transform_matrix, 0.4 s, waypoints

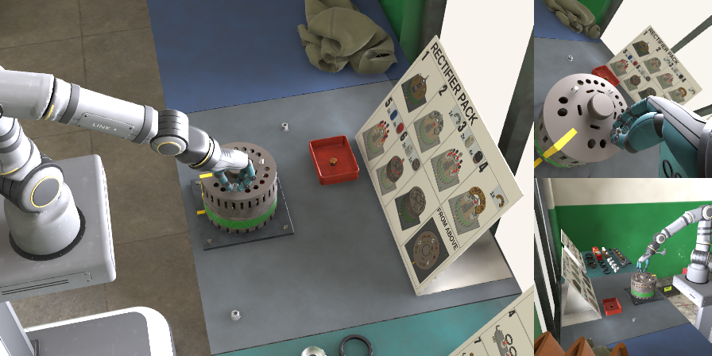R 431 -49 134, 0 0 -100, 100 5 0, 6, tips 11 30 104, 20 48 105, 5 48 104. Base. Camera 315 -1001 1279, 12 64 -76, 98 -21 -2
matrix: -0.049 0.999 -0.002 0.431 0.999 0.049 0.004 -0.049 0.004 -0.002 -1.000 0.134; gripper: 0.006; thumb: 0.011 0.030 0.104; index: 0.020 0.048 0.105; middle: 0.005 0.048 0.104
base: 0.000 0.000 0.000

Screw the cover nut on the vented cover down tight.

matrix: 0.446 0.895 -0.005 0.431 0.895 -0.446 0.000 -0.048 -0.002 -0.004 -1.000 0.134; gripper: 0.000; thumb: 0.016 0.044 0.099; index: 0.018 0.040 0.102; middle: 0.005 0.042 0.102
